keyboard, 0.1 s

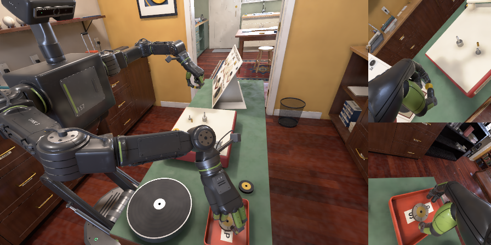R 72 488 280, 0 100 0, 44 0 -90, 56, tips 15 12 124, 24 84 125, 6 82 125, -10 40 60, -22 40 54. L 25 386 903, 0 100 -1, -83 0 56, 4, tips 18 -33 106, 18 -60 108, 6 -44 65, -10 -42 58, -22 -41 52. Base. Camera 1377, -5 55 84, 100 9 0

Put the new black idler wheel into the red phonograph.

R> r10 s1 x1 little 0 1 2 L> x4
